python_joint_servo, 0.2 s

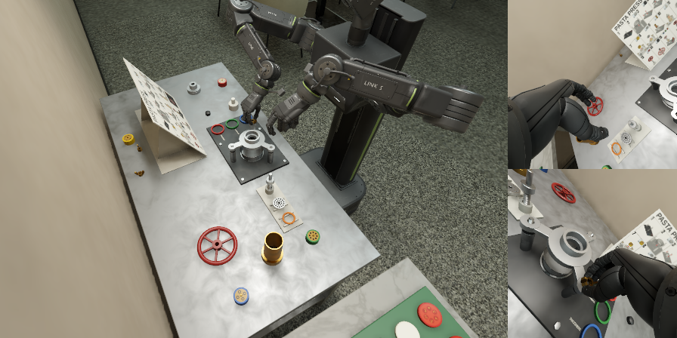R joints 114 40 -119 137 53 -67 96, 421 -84 113, 0 0 -100, 98 19 0, 9, tips 13 27 104, 21 49 105, 6 49 105, -9 36 47, -18 35 43. L joints 149 53 -121 115 101 -68 47, 473 192 337, 0 0 -100, -98 19 0, 50, tips 13 -8 105, 20 -71 105, 5 -71 105, -8 -34 56, -18 -33 51. Torso joints 586. Base. Camera 831 657 916, -29 -52 -80, -87 49 0
right.servo_j([1.989, 0.699, -2.068, 2.393, 0.932, -1.171, 1.683])
right.gripper.move(0.009)
right.move_thumb(0.013, 0.027, 0.104)
right.move_index(0.021, 0.049, 0.105)
right.move_middle(0.006, 0.049, 0.105)
right.move_ring(-0.009, 0.036, 0.047)
right.move_little(-0.018, 0.035, 0.043)
left.servo_j([2.605, 0.927, -2.115, 2.003, 1.765, -1.181, 0.813])
left.gripper.move(0.050)
left.move_thumb(0.013, -0.008, 0.105)
left.move_index(0.020, -0.071, 0.105)
left.move_middle(0.005, -0.071, 0.105)
left.move_ring(-0.008, -0.034, 0.056)
left.move_little(-0.018, -0.033, 0.051)
torso.move(0.586)
base.move(0.000, 0.000, 0.000)

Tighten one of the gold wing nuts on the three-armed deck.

right.servo_j([2.031, 0.586, -2.089, 2.375, 1.000, -1.298, 1.951])
right.gripper.move(0.000)
right.move_thumb(0.018, 0.048, 0.096)
right.move_index(0.018, 0.039, 0.101)
right.move_middle(0.004, 0.040, 0.101)
right.move_little(-0.017, 0.034, 0.043)
left.servo_j([2.605, 0.926, -2.113, 1.998, 1.769, -1.184, 0.808])
torso.move(0.584)
